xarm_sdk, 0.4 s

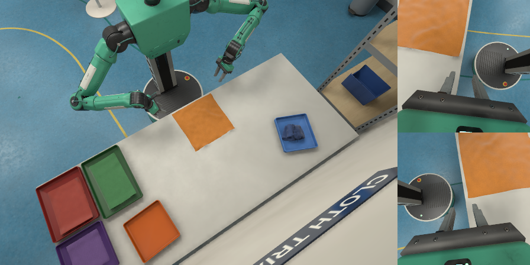R 399 -206 869, 6 47 -88, 100 1 7, 42. L 394 199 873, 6 -47 -88, -100 -1 -7, 42. Base. Camera 1022 -309 2015, -31 17 -94, 52 85 -1
right.set_servo_cartesian([399.4, -206.5, 868.7, 175.2, -28.1, 92.7])
right.set_gripper_position(326)
left.set_servo_cartesian([394.3, 199.5, 872.9, -175.6, -28.0, -91.7])
left.set_gripper_position(326)
base.move(0.0, 0.0, 0.0)

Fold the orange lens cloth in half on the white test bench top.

right.set_servo_cartesian([378.3, -184.6, 836.6, 174.3, -28.0, 93.2])
left.set_servo_cartesian([380.3, 161.6, 849.2, -175.2, -27.9, -91.9])
base.move(0.0, -0.1, 0.0)
